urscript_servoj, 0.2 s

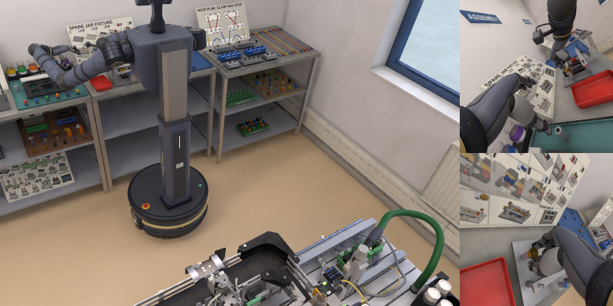R joints 81 -14 -100 68 -125 101 -55, 522 116 85, 0 0 -100, 75 -66 0, 15, tips 15 26 124, 15 69 125, 7 43 72, -10 40 64, -21 40 58. L joints 38 39 -6 63 102 -91 -76, 581 328 143, 15 -48 -86, -25 83 -50, 96, tips 15 12 123, 21 -106 124, 4 -106 125, -13 -107 122, -28 -104 102. Torso joints 732. Base. Camera -1597 701 1247, 61 -45 -65, -53 -84 8
servoj([1.4147, -0.2443, -1.7514, 1.1936, -2.1842, 1.7656, -0.9606]) # right
rq_move(215) # right
set_thumb([0.015, 0.026, 0.124]) # right
set_index([0.015, 0.069, 0.125]) # right
set_middle([0.007, 0.043, 0.072]) # right
set_ring([-0.010, 0.040, 0.064]) # right
set_little([-0.021, 0.040, 0.058]) # right
servoj([0.6704, 0.6871, -0.1024, 1.0983, 1.7777, -1.5945, -1.3306]) # left
rq_move(0) # left
set_thumb([0.015, 0.012, 0.123]) # left
set_index([0.021, -0.106, 0.124]) # left
set_middle([0.004, -0.106, 0.125]) # left
set_ring([-0.013, -0.107, 0.122]) # left
set_little([-0.028, -0.104, 0.102]) # left
set_torso([0.732])
set_base([0.000, 0.000, 0.0000])

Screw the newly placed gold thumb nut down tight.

servoj([1.4462, -0.1771, -1.7831, 1.3235, -2.2166, 1.6633, -1.0792]) # right
rq_move(216) # right
set_index([0.015, 0.067, 0.125]) # right
set_little([-0.021, 0.040, 0.057]) # right
servoj([0.6698, 0.6871, -0.1024, 1.0999, 1.7776, -1.5940, -1.3297]) # left
